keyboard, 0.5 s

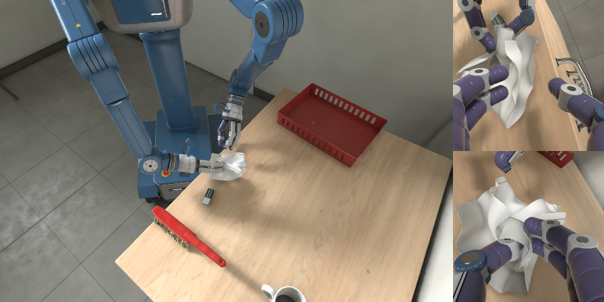R -40 746 501, 91 40 15, 39 -65 -65, 0, tips 0 -6 146, 12 4 147, -12 5 147. L -19 737 596, -26 66 -71, -51 53 68, 40, tips 0 29 146, 12 -28 147, -12 -29 147. Camera 799, -1 80 61, 100 2 0

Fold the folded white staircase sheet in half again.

L> d17 r20 w3 i9 q5 x12 thumb 0 -8 0 index 0 6 0 middle 0 6 0
